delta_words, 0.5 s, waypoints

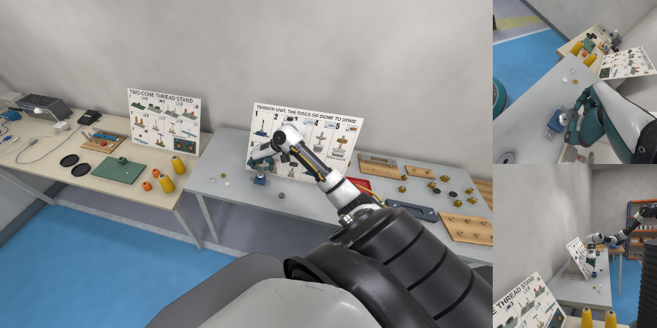R 54 606 476, 2 100 -4, -98 2 18, 15, tips 16 22 107, 18 60 109, 7 45 63, -10 43 56, -22 41 51. Base. Head -32 50. Camera 688, 0 77 64, 100 0 0

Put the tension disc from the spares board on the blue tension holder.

R right 1 down 3 close 15t499502499i502493497r500500500l501500500 B500500500
